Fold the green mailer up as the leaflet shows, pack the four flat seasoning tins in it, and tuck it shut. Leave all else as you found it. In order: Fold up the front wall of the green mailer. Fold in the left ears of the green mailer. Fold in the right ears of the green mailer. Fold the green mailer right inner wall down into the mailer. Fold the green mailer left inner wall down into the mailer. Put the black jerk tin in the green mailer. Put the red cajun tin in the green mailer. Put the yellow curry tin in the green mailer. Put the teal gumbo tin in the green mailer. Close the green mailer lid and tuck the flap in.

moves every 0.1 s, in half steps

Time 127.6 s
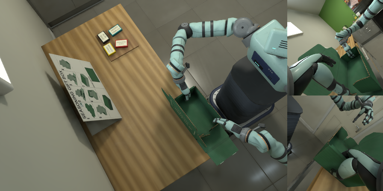C571 R530817359498600497545498411015t510534602i519560605m504563605e535795447 L572786305466592521577540451075t513504604i518417606m503417605e664789262

R507426495m500501501 L588522447508500509500
R507414495501498498500i499499500m500498500 L586534448507500508500
R509428469t501496501i500497500m500496500 L583540453505500507500
R514452437504498498500m500496500 L580544456503500505500e584560533
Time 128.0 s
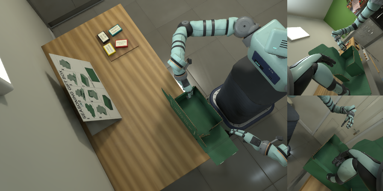C571 R532801355499600497546498411030t512520604i518562605m504564605e534785442 L590793294459588525574548454075t513504604i518417606m503417605e689798265

R517476417505496497500i500499500 L576552455505498507500
R515488413 L571560459505496509500
R511496445500498500500 L563574476507490513500
L552586495508484519500
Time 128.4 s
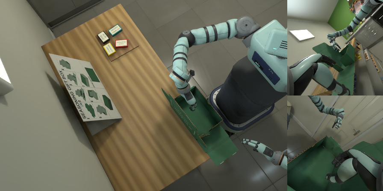C571 R534798339501600500548500412029t512519605i518561605m504561605e535781424 L603804286452584527572555458075t513504604i518417606m503417605e705816277

L540588511510480523500
L533588516510478523500
R500498503 L529590515511476521500
L526586513510478520500
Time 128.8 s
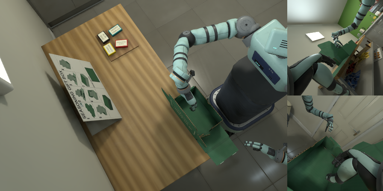C571 R535798339501600500549499413029t512519605i518561605m504561605e535781424 L612827287432569524565572476075t513504604i518417606m503417605e713839305

L517552508506486512500
hold
hold
hold
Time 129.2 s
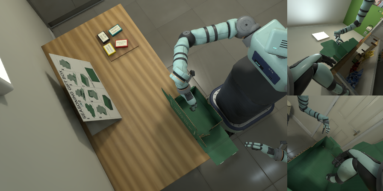C571 R534798339501600500548499413029t512519605i518561605m504561605e535781424 L614833288427565521563576483075t513504604i518417606m503417605e714844316

hold
hold
R501496506 L500496503
L499496504
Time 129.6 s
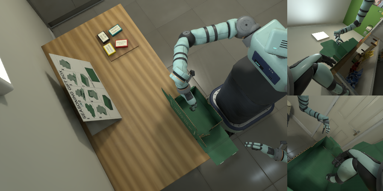C571 R534798339501600500548499413029t512519605i518561605m504561605e535781424 L614833288427565521563576482075t513504604i518417606m503417605e714844315

hold
R500498503
hold
R503502500t500504500i500498500m500497500
R507532488500502500500t500509500i500492500m500491500
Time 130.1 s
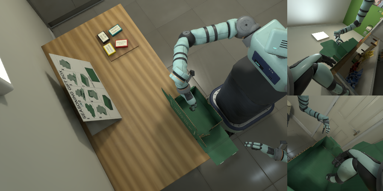C571 R534799339501600500548499413028t512519605i518560605m504560605e535782424 L613833288427565521563576482075t513504604i518417606m503417605e714844315

R511566476t500512500i500488500m500488500 L500502500
R510584477t500505500i500489500m500494500 L486524489500502500500
R508588486t500505500i500494500m500494500 L469542478
R507572495t501505498i500498499m500498499 L457528477
